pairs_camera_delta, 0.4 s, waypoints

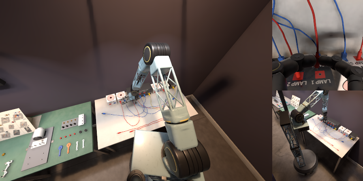R -40 121 1158, -10 49 87, -97 14 -19, 3, tips 0 -15 156, 30 126 156, 0 11 159, -30 126 155. Base. Head 6 53. Camera 1993, 0 -61 -80

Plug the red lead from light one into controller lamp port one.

position x=-14 y=-2 z=+24 rotation rx=-0.1 ry=-2.7 rz=-2.6 grip=-3 thumb thumb_x=+0 thumb_y=+16 thumb_z=-9 index index_x=+0 index_y=+0 index_z=+0 middle middle_x=+0 middle_y=-25 middle_z=-18 ring ring_x=+0 ring_y=+0 ring_z=+0 | base forward=+0 left=+0 turn_left=+0.0
